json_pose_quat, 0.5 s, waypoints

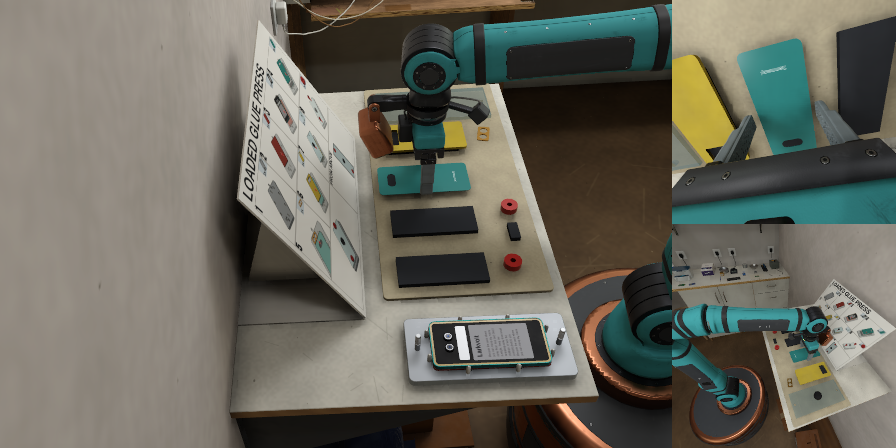R 550 105 34, 0 0 -100, -34 94 0, 79. Camera 380 974 832, 25 -64 -73, -95 -31 -5
{"arm": {"position": [0.550, 0.105, 0.034], "rotation": [0.000, -0.173, 0.985, 0.001], "gripper": 0.079}}

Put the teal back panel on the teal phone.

{"arm": {"position": [0.549, 0.105, 0.025], "rotation": [0.001, -0.173, 0.985, 0.001]}}
